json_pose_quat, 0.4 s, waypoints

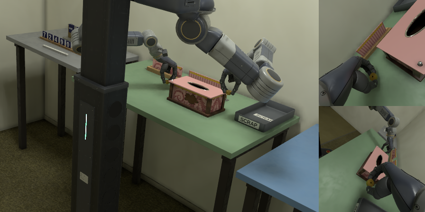R 430 -174 136, 0 0 -100, -3 100 0, 19, tips 14 29 124, 23 63 125, 7 64 124, -10 43 56, -22 42 51. L 481 205 49, 0 -1 -100, -96 29 0, 18, tips 15 -30 124, 24 -63 125, 5 -63 125, -10 -43 56, -22 -42 51. Base. Camera -1058 -1076 764, 70 60 -39, 68 -73 10
{"right": {"position": [0.430, -0.174, 0.136], "rotation": [0.002, -0.015, 1.000, -0.002], "gripper": 0.019, "thumb": [0.014, 0.029, 0.124], "index": [0.023, 0.063, 0.125], "middle": [0.007, 0.064, 0.124], "ring": [-0.010, 0.043, 0.056], "little": [-0.022, 0.042, 0.051]}, "left": {"position": [0.481, 0.205, 0.049], "rotation": [0.003, 0.595, -0.804, 0.001], "gripper": 0.018, "thumb": [0.015, -0.030, 0.124], "index": [0.024, -0.063, 0.125], "middle": [0.005, -0.063, 0.125], "ring": [-0.010, -0.043, 0.056], "little": [-0.022, -0.042, 0.051]}, "base": [0.000, 0.000, 0.000]}

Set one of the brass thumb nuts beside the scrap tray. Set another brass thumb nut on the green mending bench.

{"right": {"position": [0.400, -0.199, 0.112], "rotation": [0.000, 0.207, 0.978, -0.003], "gripper": 0.004, "thumb": [0.016, 0.042, 0.120], "index": [0.022, 0.056, 0.123], "middle": [0.006, 0.057, 0.122], "ring": [-0.010, 0.044, 0.056], "little": [-0.021, 0.041, 0.052]}, "left": {"position": [0.481, 0.205, 0.019], "rotation": [0.002, 0.595, -0.803, 0.001], "gripper": 0.003, "thumb": [0.015, -0.043, 0.121], "index": [0.022, -0.057, 0.123], "middle": [0.006, -0.057, 0.122], "ring": [-0.011, -0.043, 0.056]}}
